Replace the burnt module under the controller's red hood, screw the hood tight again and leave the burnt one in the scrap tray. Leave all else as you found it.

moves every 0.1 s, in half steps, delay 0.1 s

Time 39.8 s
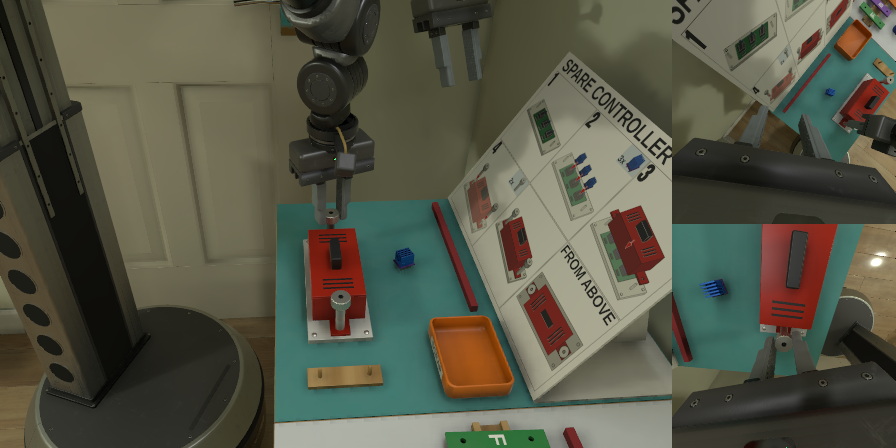C537 R501625418500600500415500448024e477517376 L549584450523590463415499447044e514525533

R498500499500388500500e500504500
R498500499500388500500e497506497
R498500499500388500500e497504497
R498500499500386500500e500498500
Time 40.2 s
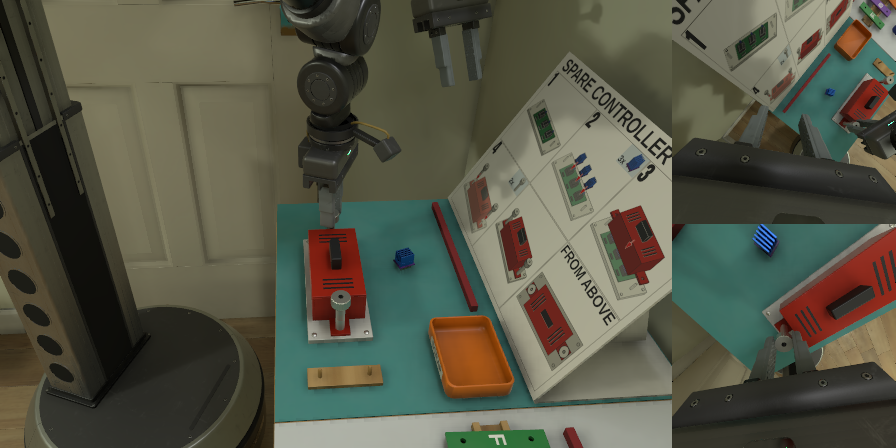C537 R501625418500600500481500402024e477517376 L549584450522590463415499447044e514525533

R498500499500386500500e499502497
R498500499500386500500
R498500499500388500500e500494500
R498500499500386500500e499502497
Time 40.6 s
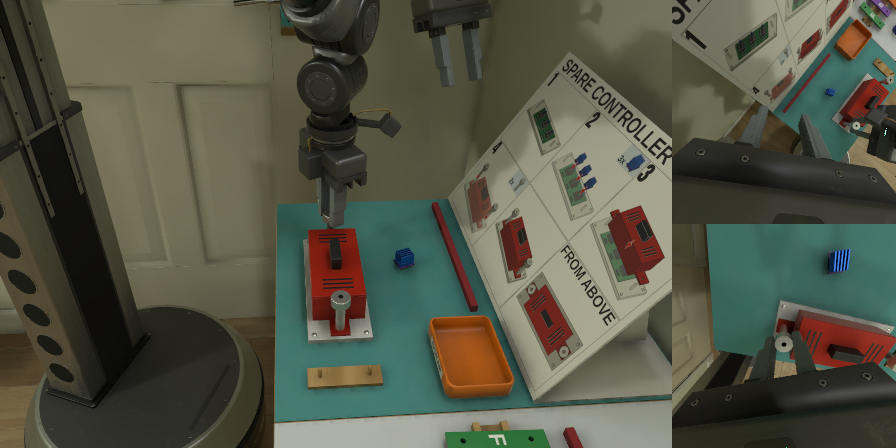C537 R501625418500600500561500420024e478516377 L549584450522590463415499447044e514525533

R498500499500388500500e499504497
R498500499500386500500e500500500
R498500499500386500500e500500500
R498500499500386500500e499502497
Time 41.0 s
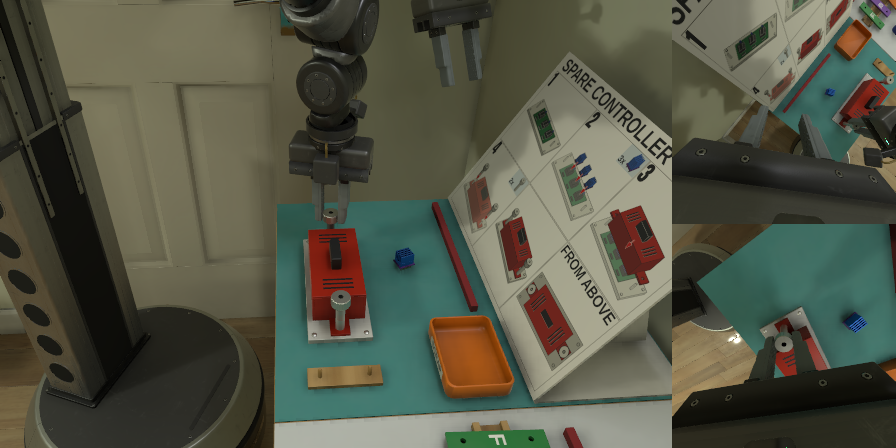C537 R501625418500600500600500491024e478516377 L549584450523590463415499447044e514525533

R498500499500394500510
R498500499500434500508
hold
hold
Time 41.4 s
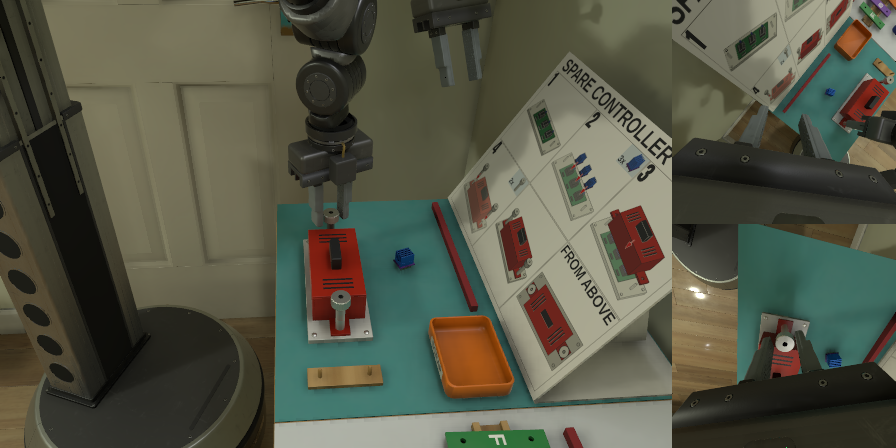C537 R500625418500600500587500550034e478515377 L549584450523590463415499447044e514525533

R502498501500500500500
hold
hold
hold
hold
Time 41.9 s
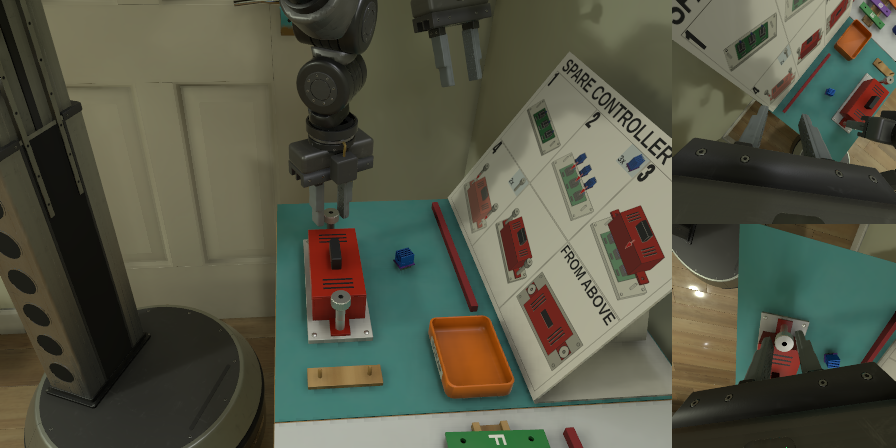C537 R501625418500600500586500550032e478514377 L549584450523590463415499448044e514525533

hold
R500500500500546500500
R500500500500594500500
R498500499500612500500
R499500497500612500500
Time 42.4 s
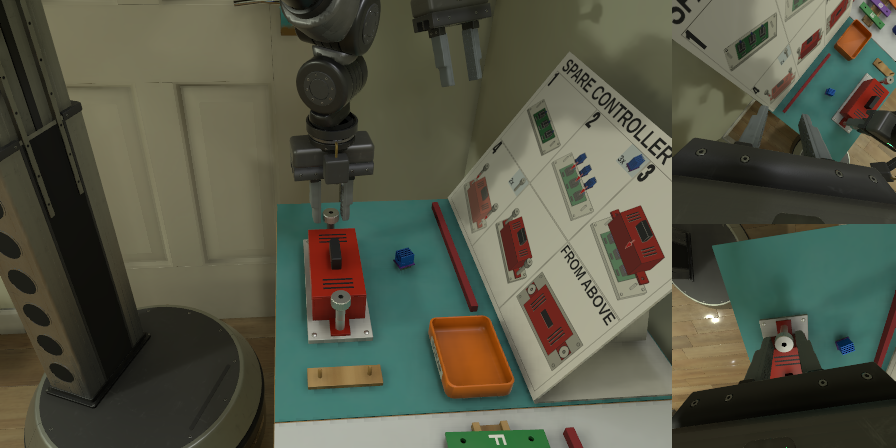C537 R501625418500600500600500509032e477517376 L549584450523590463415499447044e514525533

R500500500500614500500
R500500500500614500500
R500500500500612500500
R500500500500612500500
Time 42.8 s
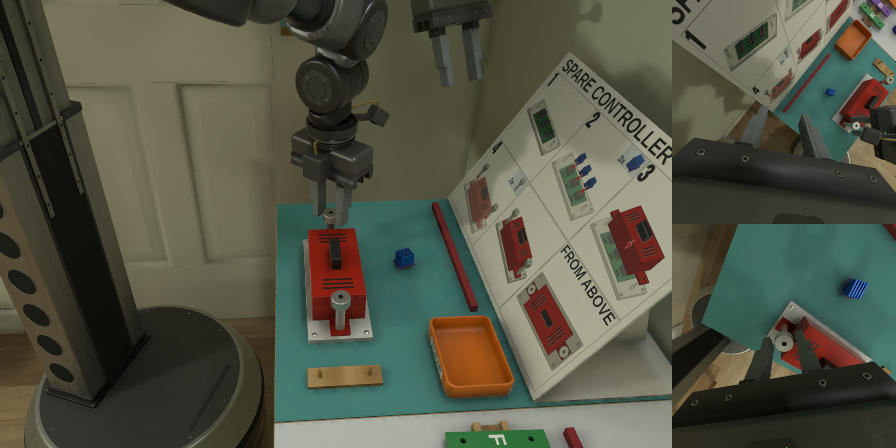C537 R501625418500600500573500432032e474524372 L549584450523590463415499447044e514525533

R500502500500614500500
R498502499500612500500
R498500499500612500500e495514498
R500500500500614500500
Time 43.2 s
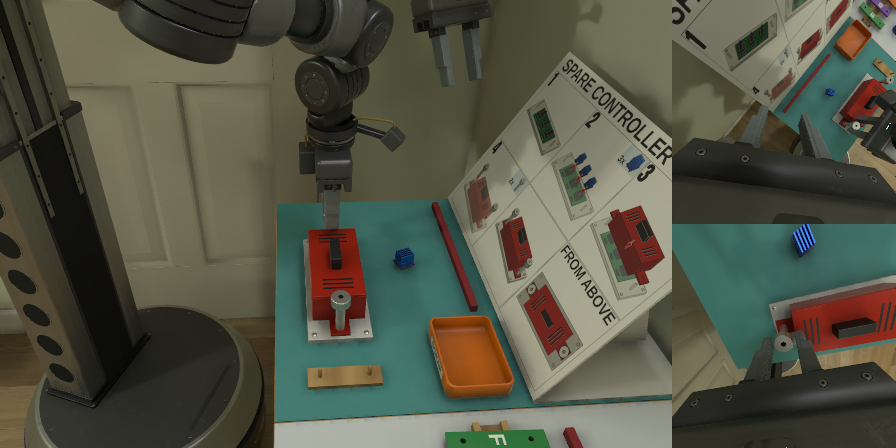C537 R500625418500600501498501400032e471531371 L549584450523590463415499447044e514525533

R502498501500612500500e502502505
R500500500499614502500e503496503
R500500500500614500500e503498503
R498500499500612500500e501502503
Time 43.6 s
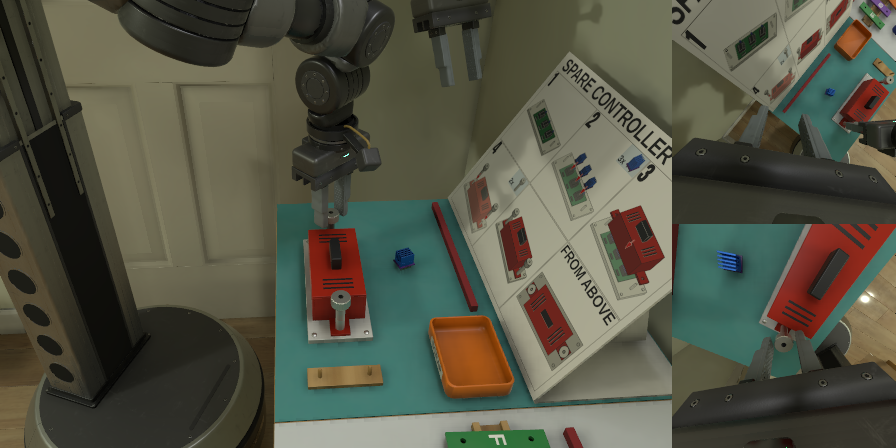C537 R501625418500600500425500434032e471532371 L549584450523590463415500447044e514525533

R500500500500612500500e503496503
R500500500500612500500e501500503
R500500500500612500500e502498501
R498500499500614500500e500502500
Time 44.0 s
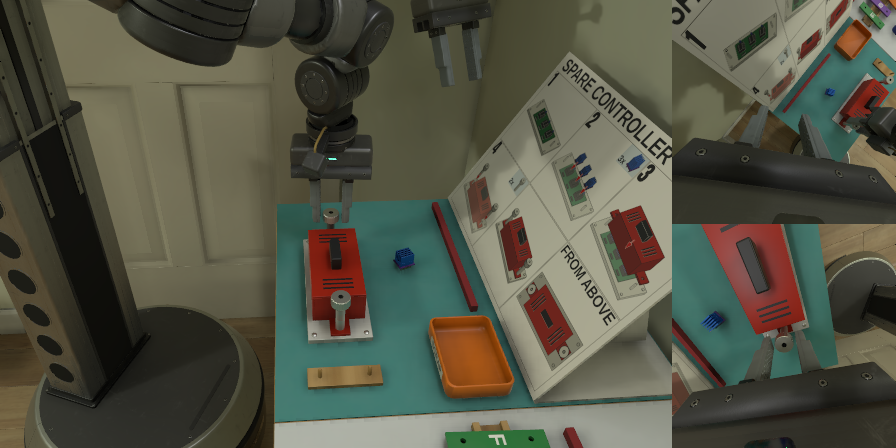C537 R501625418500600500401500512032e471532371 L549584450523590463415500447044e514525533

R500498500500612500500e499502502
R500498500500614500500e500500500
R500500500500614500500e499504502
R499500502500614500500e500500500
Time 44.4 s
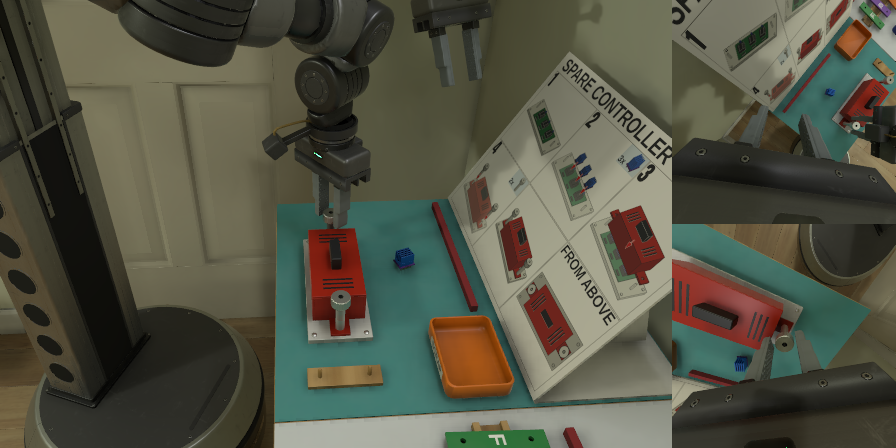C537 R501625418500600500442500581032e471532371 L549584450523590463415500447044e514525533

R500500500500614500500
R500500500502604501500e493516497
R498500499502566501500
R498500499500526500500
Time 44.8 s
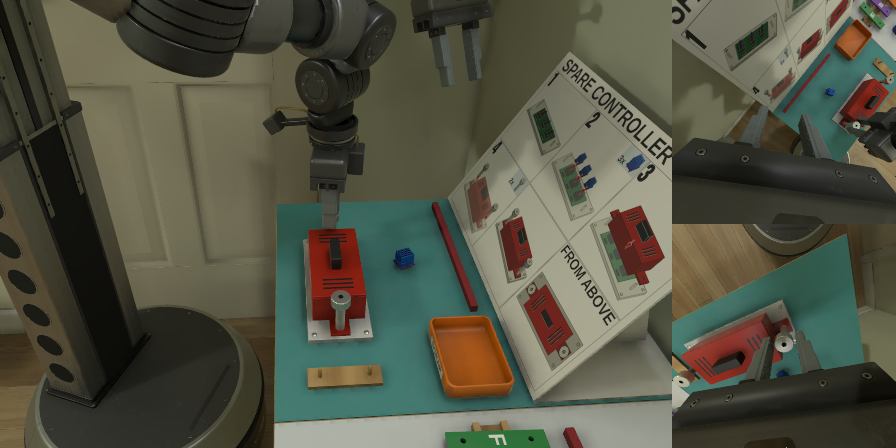C537 R501625418500600500516500599032e470534371 L549584450522590463415499447044e514526533

R498500499
R500500500500498500469
hold
hold
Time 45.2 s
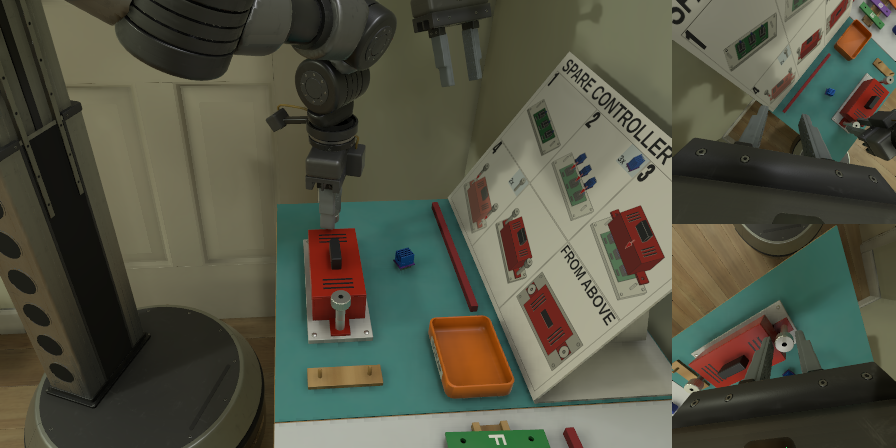C537 R501625418500600500520500598025e470534370 L549584450523590463415500447044e514526533

hold
hold
hold
R498500499500454500500
R498500499500408500500
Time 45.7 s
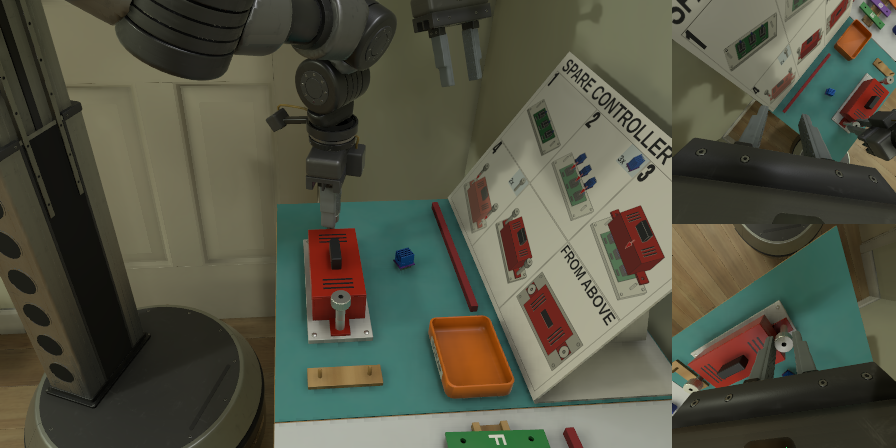C537 R501625418500600500517500599024e470534370 L549584450523590463415499447044e514526533

R498500499500388500500e515468507
R498500499500386500500
R498500499498386499500
R498500499498386499500
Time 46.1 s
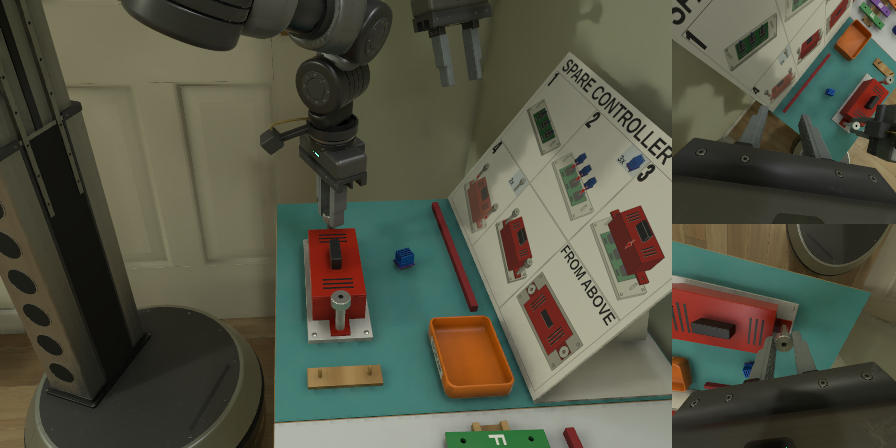C537 R501625418500600500440500580024e472529371 L549584450523590463415499447044e514525533

R498500499500388500500e515466511
R498500499500388500500
R498500499500386500500
R498500499498386499500
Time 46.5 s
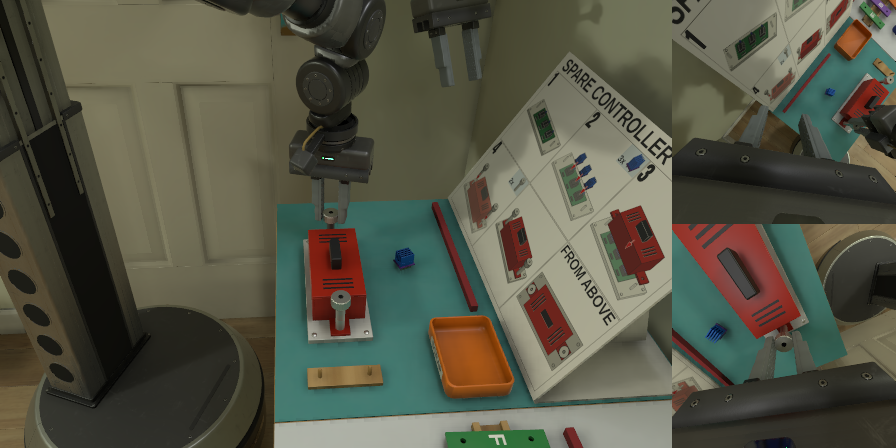C537 R501625418500600501400500509024e475522373 L549584450523590463415500447044e514525533

R498500499498388499500
R498500499500386500500
R498500499500386500500e504490506
R498500499500386500500e500500500
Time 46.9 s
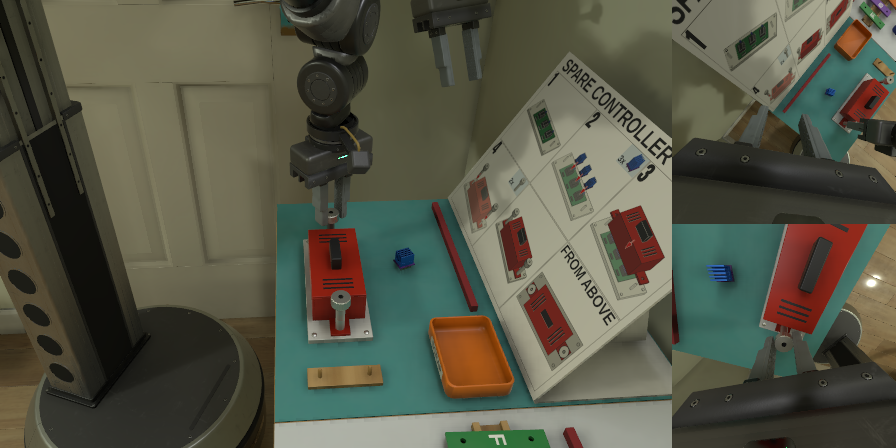C537 R501625418500600500427500432024e477516376 L549584450523590463415499447044e514525533

R498500499500386500500e500502500
R498500499500388500500e497502497
R498500499500386500500e497506497
R498500499500388500500e500498500
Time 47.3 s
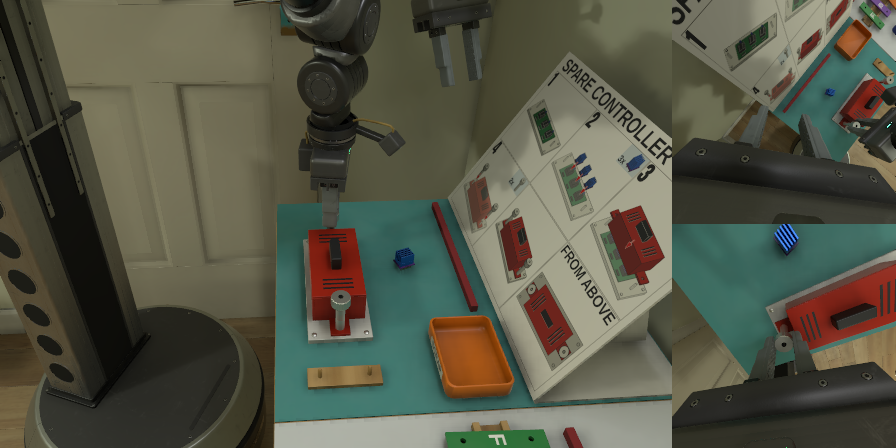C537 R501625418500600500502500400024e477516376 L549584450523590463415499447044e514525533

R498500499500386500500e499500497
R498500499500386500500e499502497
R498500499500388500500e500496500
R498500499500386500500e500494500
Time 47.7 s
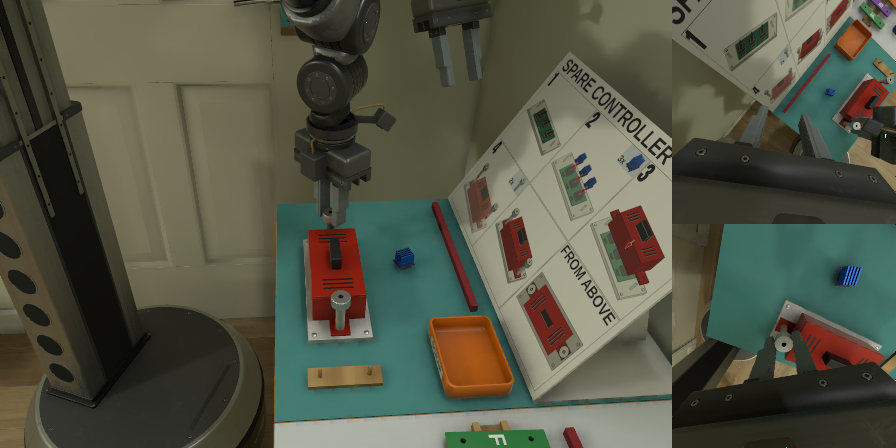C537 R501625418500600500575500434024e477516376 L549584450522590463415499447044e514525533

R498500499500386500500e499502497
R498500499500386500500e499502497
R498500499500386500500e503494503
R498500499500392500510
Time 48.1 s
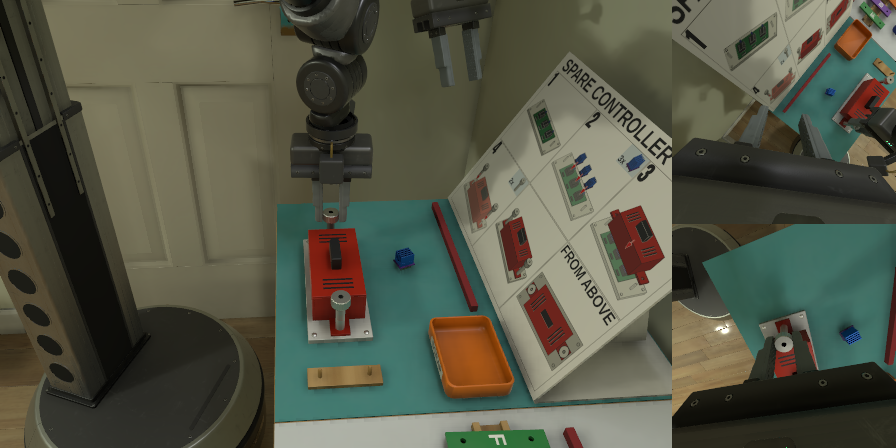C537 R501625418500600500599500512024e477516376 L549584450522590463415499447044e514525533

R498500499500434500507
hold
hold
hold
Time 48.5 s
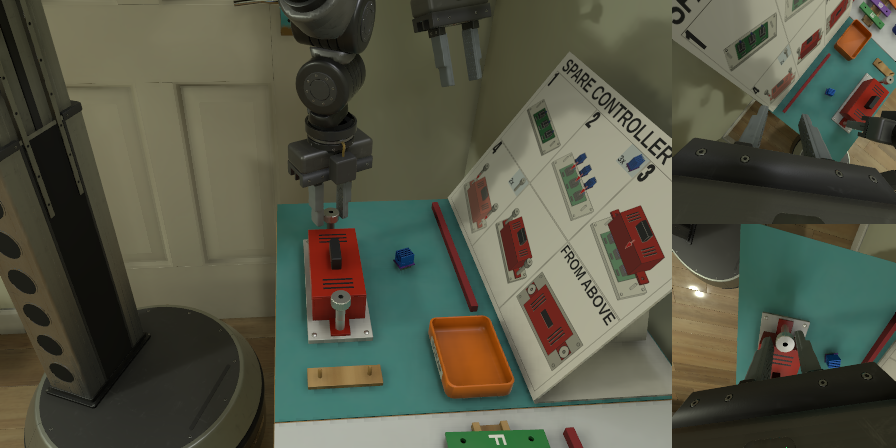C537 R500625418500600500586500550031e478513378 L549584450523590463415500448044e514526533

R502498501500500500500
hold
hold
hold
R500500500500546500500
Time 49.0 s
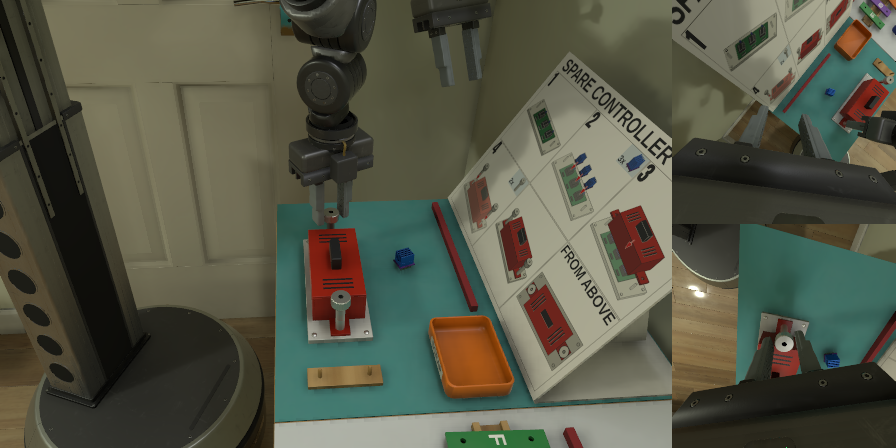C537 R501624418500600500586500550031e478513378 L549584450523590463415500447044e514526533

R500500500500594500500
R498502499500612500500
R498502499500612500500
R498500499500614500500
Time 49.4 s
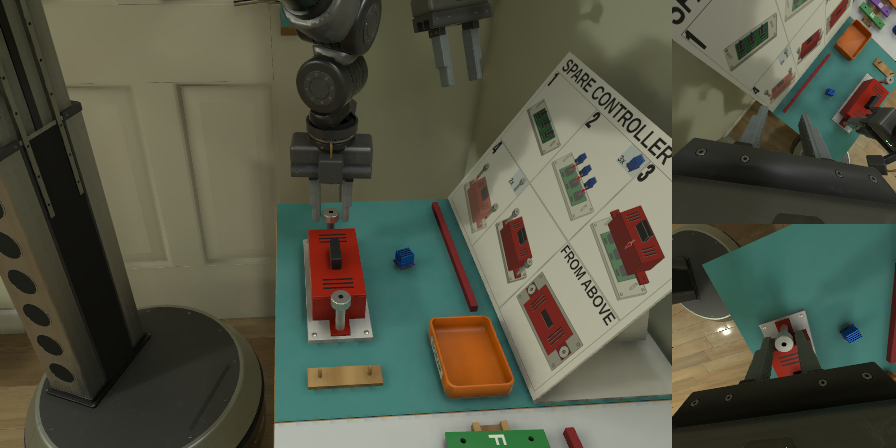C537 R501625418500600500599500488031e477518375 L549584450523590463415499447044e514526533

R500498500500612500500
R500500500500614500500
R500502500500612500500
R501500498500612500500
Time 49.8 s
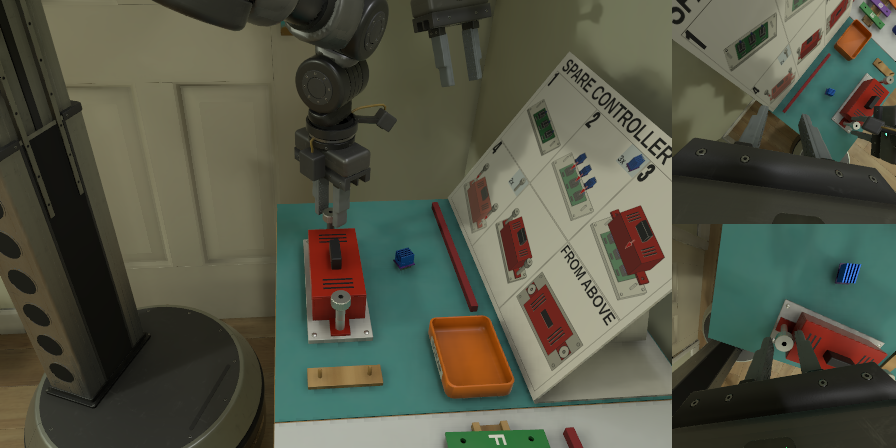C537 R501624418500600500558500418031e474525372 L549584450523590463415499447044e514526533

R500500500500614500500
R499500502500614500500
R500500500500614500500e496510500
R500500500500614500500e503496503
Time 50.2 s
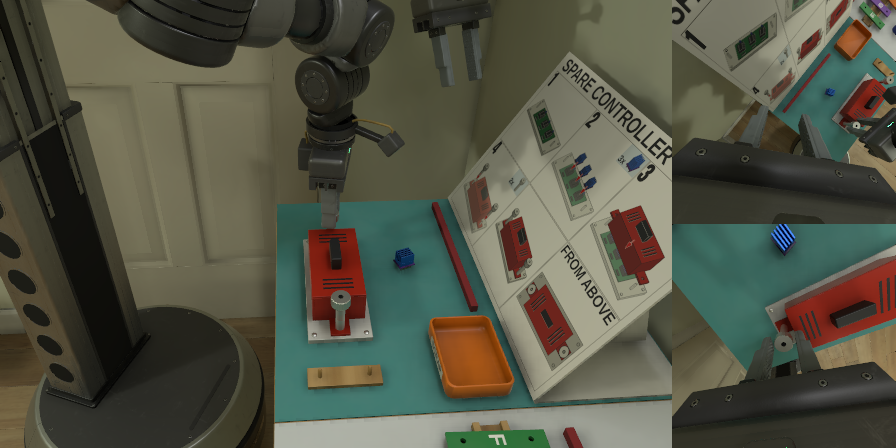C537 R501624418500600501478501402031e471532370 L549584450523590463415499447044e514526533

R500500500500614500500e501500503
R498500499499614502500e501500503
R498500499499612502500e499502502
R500500500500614500500e501500503
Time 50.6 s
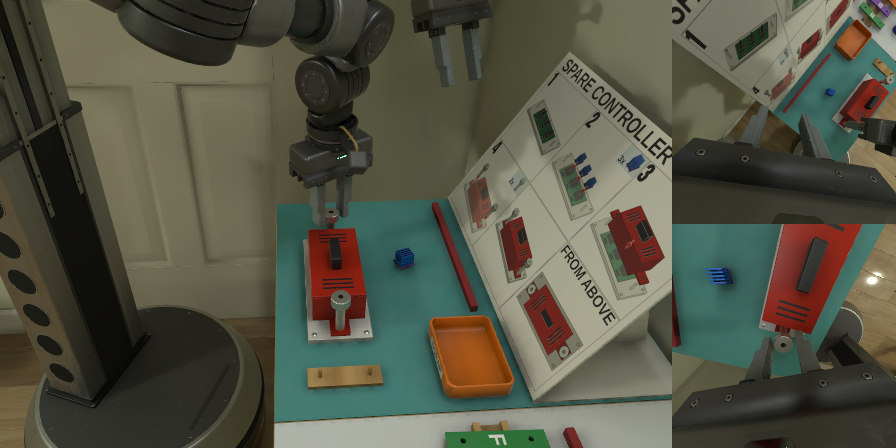C537 R501625418500600500413500451031e471531371 L549584450523590463415499447044e514525533

R500500500500612500500e502496501
R500498500500612500500e502498501
R499498502500614500500e502500501
R500500500500612500500e502500501
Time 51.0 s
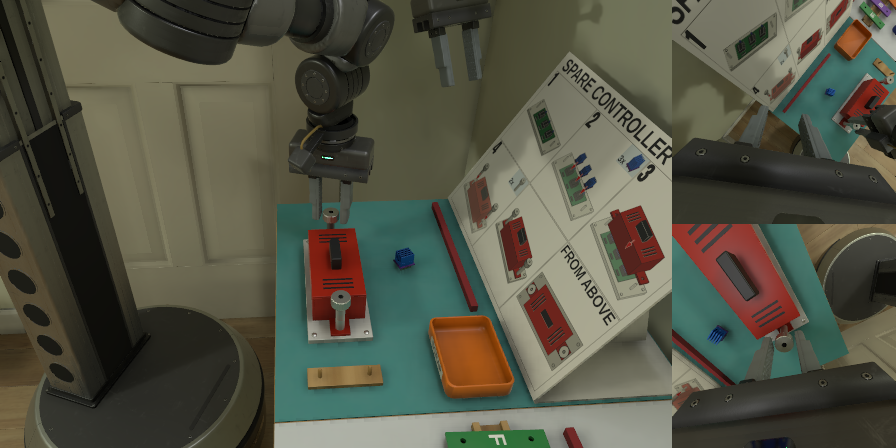C537 R501624418500600500405500532031e471531371 L549584450523590463415500447044e514525533

R500500500500614500500e499504502
R500500500500614500500e499500502
R498500499500612500500
R500500500500612500500e492518498
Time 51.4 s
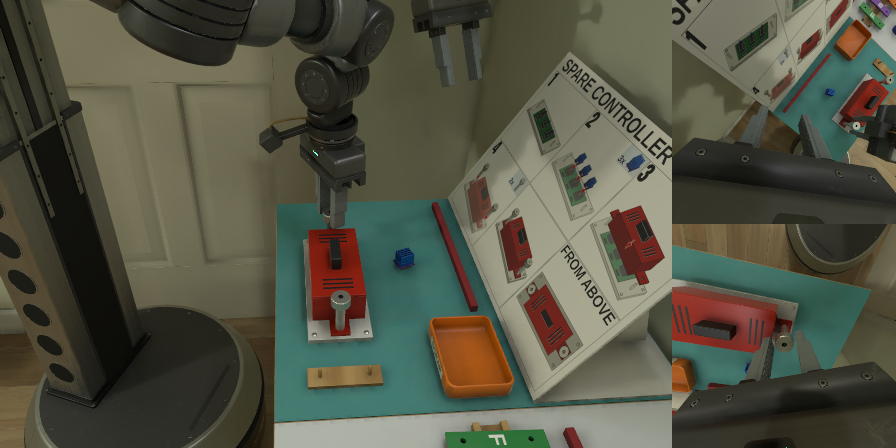C537 R501624418500600500461500592031e471531371 L549584450523590463415499447044e514525533

R498500499500604500500
R500500500500566500500
R498500499500524500500
R500500500500504500500
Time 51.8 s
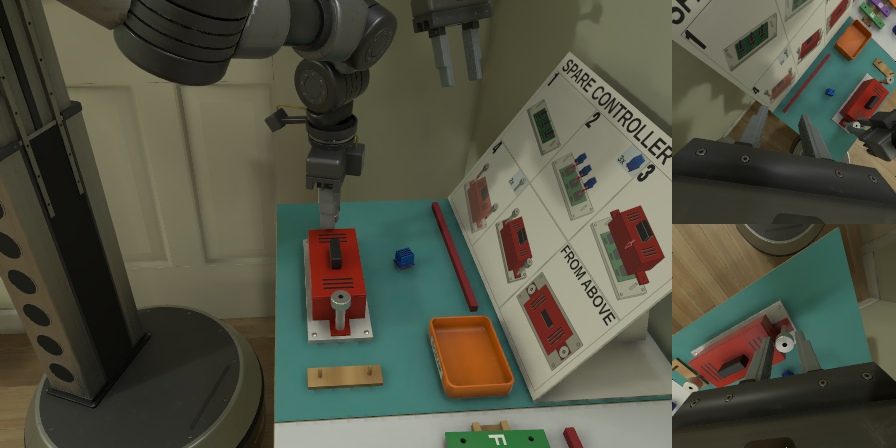C537 R500625418500600500520500598031e469535370 L549584450522590463415499447044e514525533

R500500500500500500469
hold
hold
hold
hold
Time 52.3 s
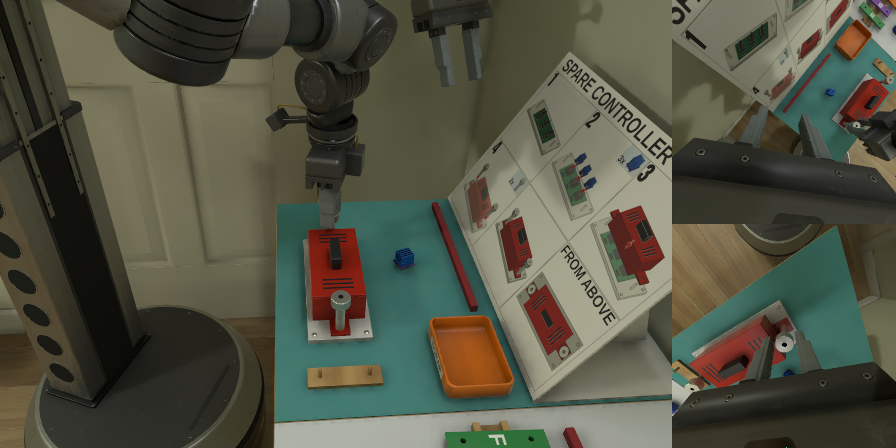C537 R501625418500600500521500598031e469536371 L549584450523590463415500447044e514525533

hold
hold
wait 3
R500500500500456500500e508482502
R500498500500412500500e520458505
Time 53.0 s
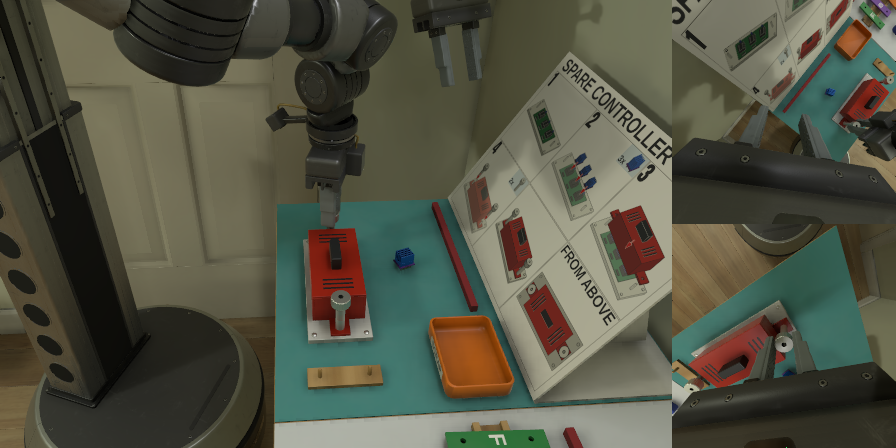C537 R501625418500600500521500598024e469536370 L549584450523590463415499447044e514525533

R500498500500394500500
R500498500500392500500
R498498499498392499500
R498498499498392499500
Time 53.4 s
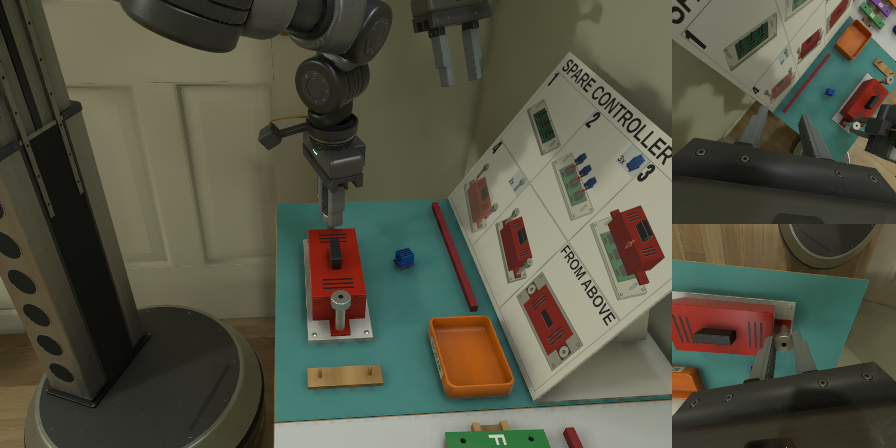C537 R501625418500600500452499587024e473528371 L549584450523590463415499447044e514525533

R500498500500394500500
R500498500500392500500
R498498499500392500500e514466513
R498498499500392500500
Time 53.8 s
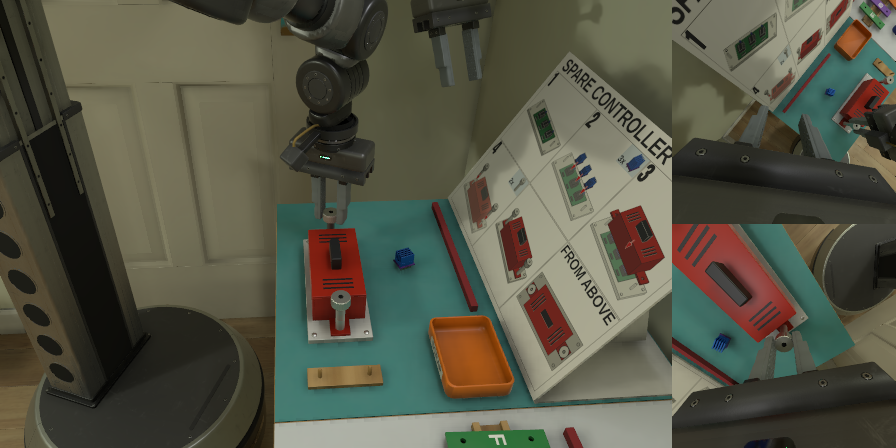C537 R501625418500600500403500526024e475523373 L549584450523590463415500447044e514525533

R498498499498392499500
R498498499498392499500
R498498499500392500500e505484509
R498498499500394500500e500494500
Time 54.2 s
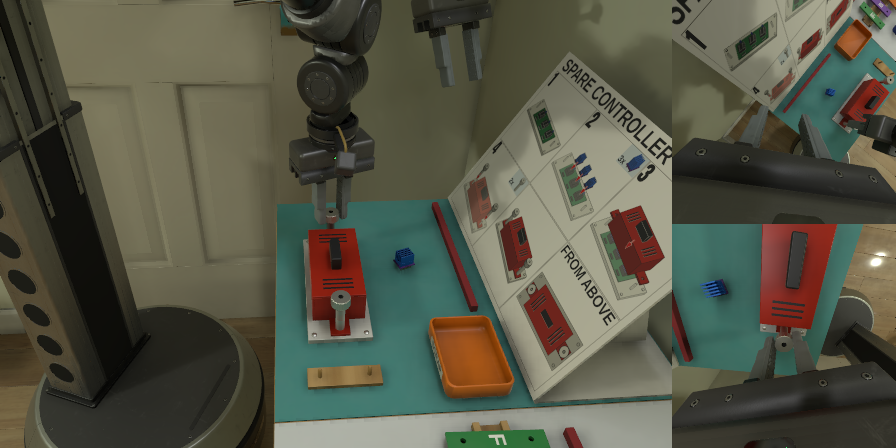C537 R501624418500600500414500449024e477516376 L549584450522590463415499447044e514526533

R498496499500392500500e499500497
R498496499500392500500e502498501
R498496499500392500500e502496501
R498496499500392500500e499498497
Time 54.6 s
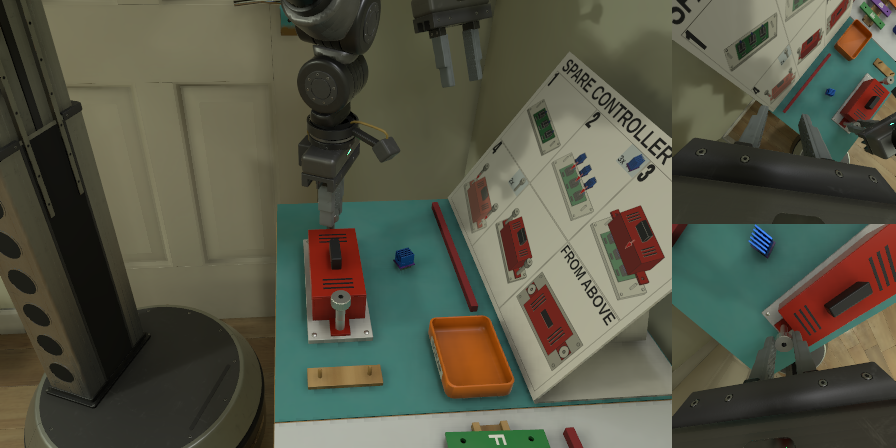C537 R501624418500600500476500403024e478516376 L549584450522590463415499447044e514526533

R498496499500392500500e498502495
R498496499500394500500
R498496499500394500500e502494501
R498496499500392500500e498502495
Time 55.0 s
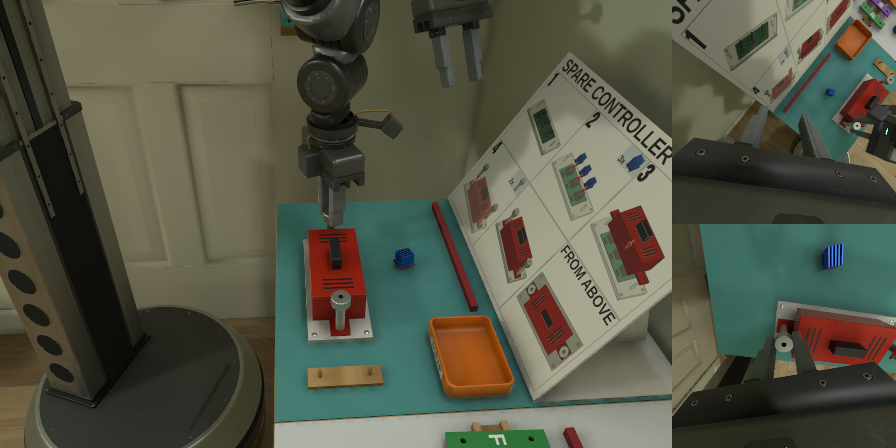C537 R501624418500600500553500415024e478515377 L549584450522590463415499447044e514526533

R498496499502390501500e497504492
R498498499500400500500e499502497
R500498500500436500500
R500496500
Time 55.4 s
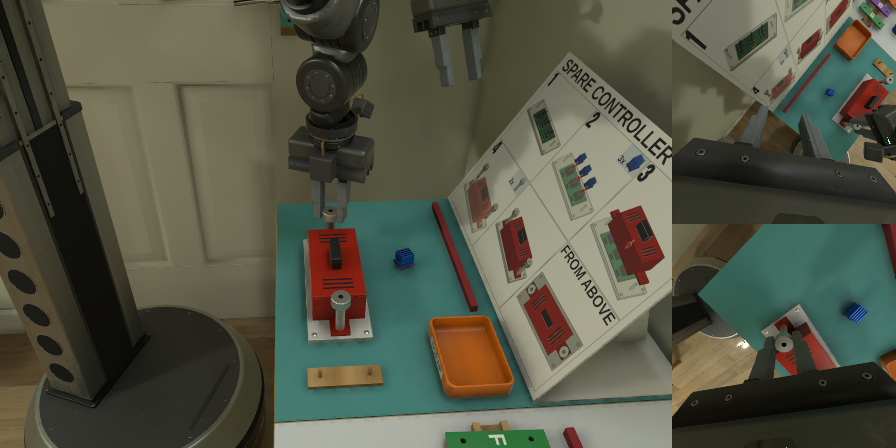C537 R501624418500600500597500477024e477516376 L549584450523590463415500447044e514525533

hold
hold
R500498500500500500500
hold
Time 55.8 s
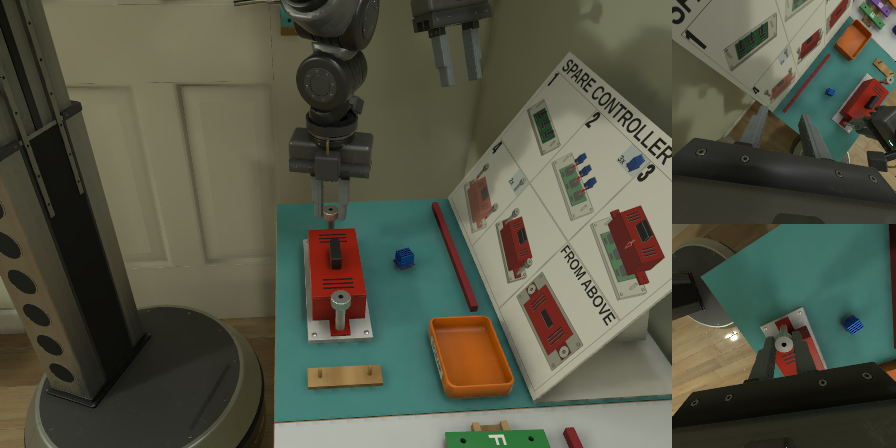C537 R501623418500600500599500487024e478515376 L549584450523590463415500448044e514525533

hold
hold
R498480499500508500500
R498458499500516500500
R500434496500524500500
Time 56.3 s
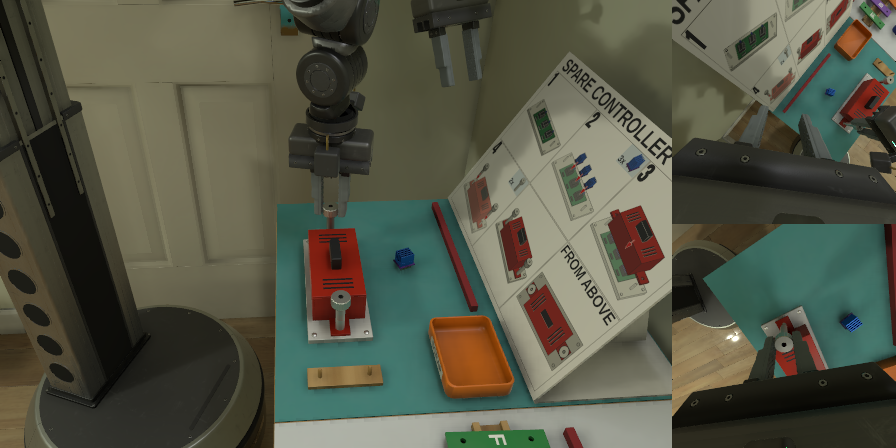C537 R501620418500600500599500483024e478514376 L549584450522590463415499447044e514525533

R502422492500532500500
R506434472500536500500
R510458450499536502500
R516482426499536502500
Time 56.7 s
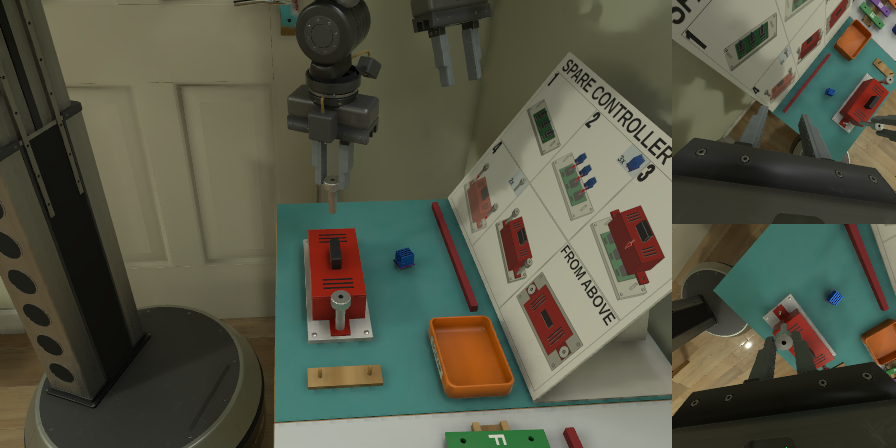C537 R501607414501600500592499461024e478505369 L549584450523590463415499448044e514525533

R521494411500536500500
R521502402500536500500
R520502404500536500500
R519502405500536500500
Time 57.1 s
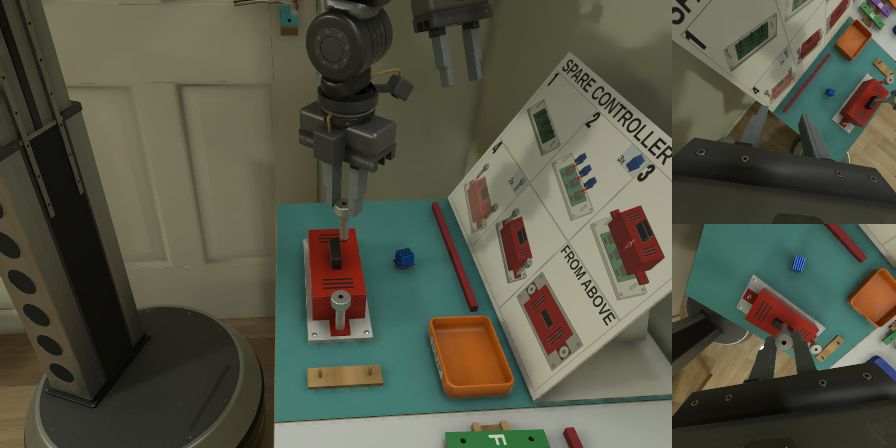C537 R506605395500600500578500437024e473504356 L549584450522590463415499447044e514525533

R520500408500536500500
R521500406498536499500
R521502406498536499500
R519508410500536500500
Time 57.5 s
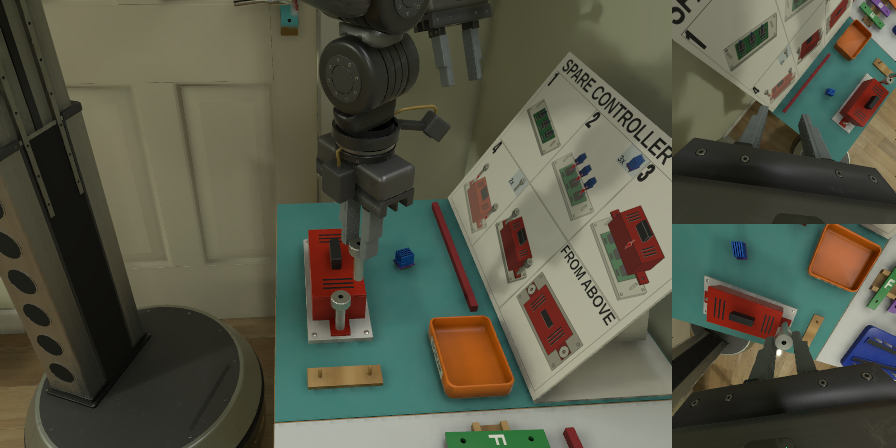C537 R510605375500600500559500419024e468504346 L549584450523590463415499447044e514525533

R517514420500536500500
R513526438500536500500
R511540457498536499500
R506558477498538499500
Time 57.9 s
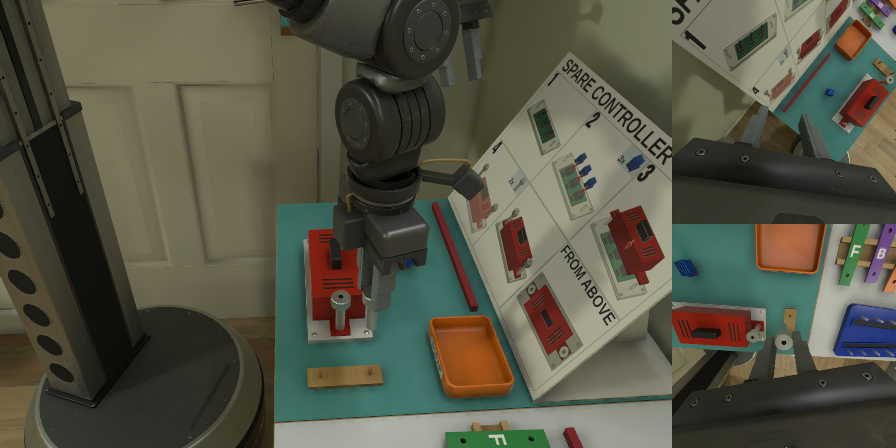C537 R513610359499600500535501406024e465507341 L549584450523590463415500447044e514525533

R502566490499534497500
R501544498501520498500
R500514500
R500500500
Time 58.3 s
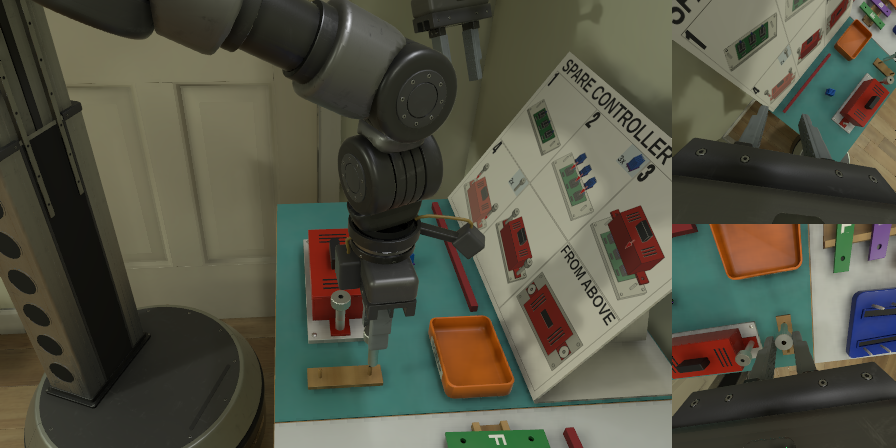C537 R514620357500600500516500401024e464517344 L549584450522590463415499447044e514525533

hold
hold
R498502499499502502500
R496502498
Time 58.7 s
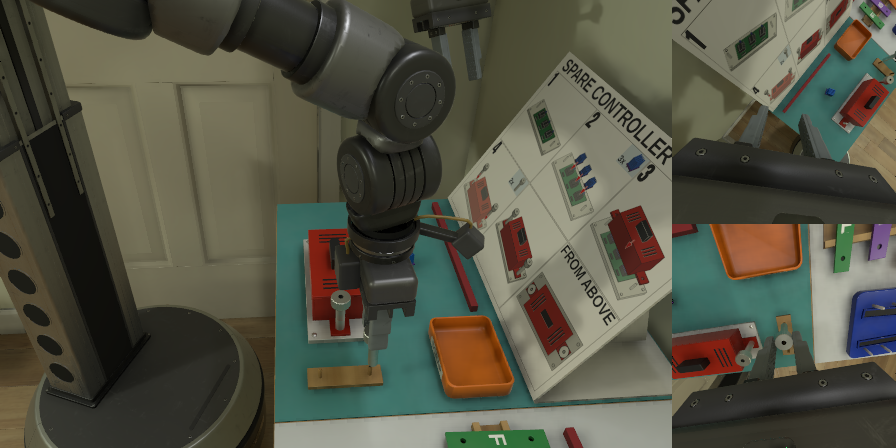C537 R514620357500600500516500401024e464517344 L549584450523590463415500447044e514525533

R496502500499500502500
R497502501
R499508502
R500514500
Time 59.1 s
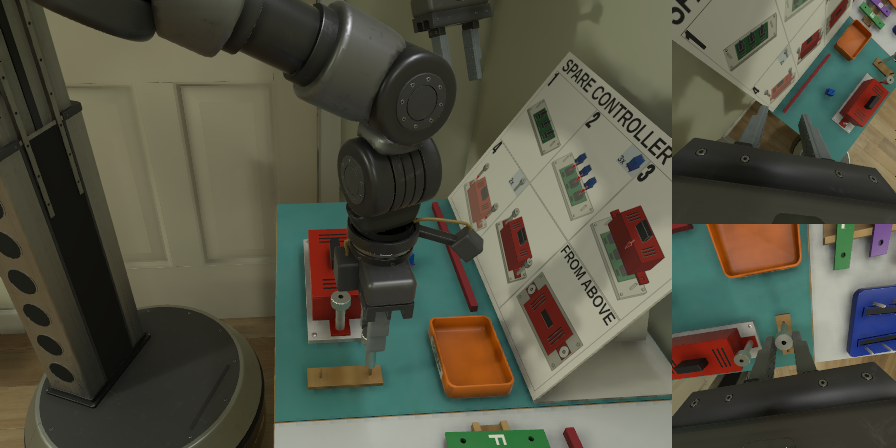C537 R513621357499600500515500401024e464517344 L549584450523590463415500447044e514525533

R500512500
hold
hold
hold
R500510500
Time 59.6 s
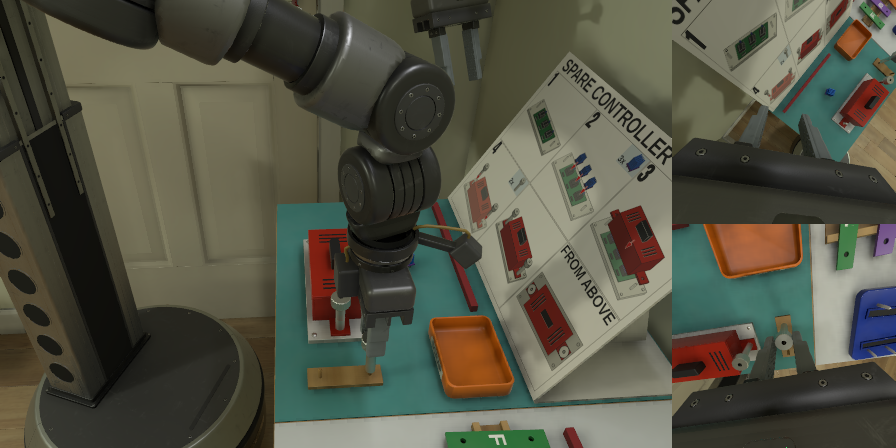C537 R513623357499600500515500401024e465519345 L549584450523590463415500447044e514525533

R500518500
R500514500
hold
R500500500
